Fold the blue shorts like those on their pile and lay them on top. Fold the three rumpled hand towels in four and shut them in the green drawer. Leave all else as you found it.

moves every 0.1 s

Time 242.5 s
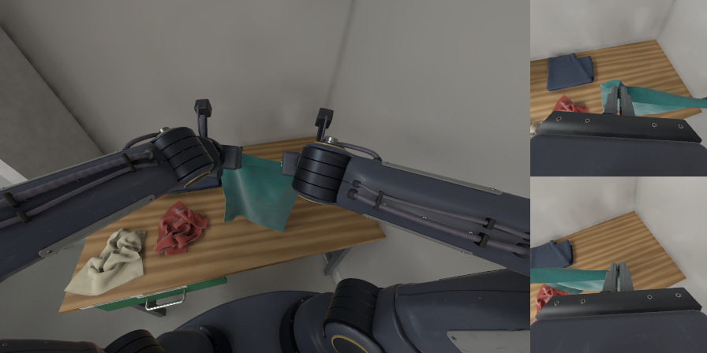C548 R530588342511564576599500485004e590542257 L481588350512564576599500485004e426534246 E488548

hold
R501505500 L500506500
R501512502 L500513503
R501520507 L500520508
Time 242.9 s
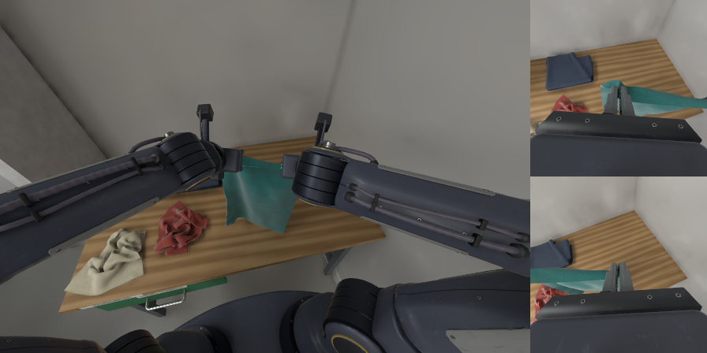C548 R530591343511564576599500485004e589542257 L481591351512564576599500485004e426534247 E488548

R502524513499500499500 L501523513
R503522519 L502522519499500500500
R503517523498500500500 L503518523
R504515526498500501500 L504514526498500501500
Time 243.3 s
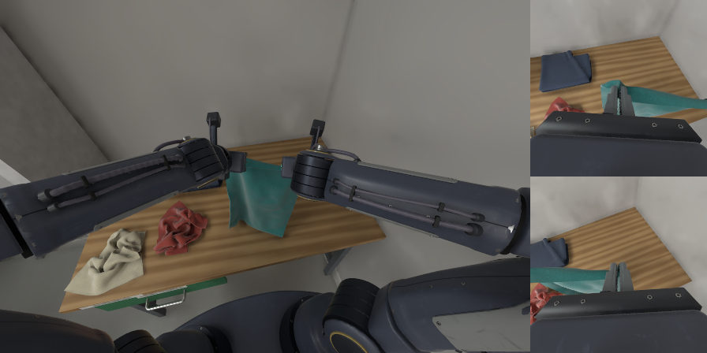C548 R531600351512566574599500485004e584539261 L483600359511565575599500485004e431534255 E488548

R505513527498500501500 L504512527
R504513527498500500500 L504512527498500500500
R504513526 L503513526
R504514526499500500500 L503514525499500500500
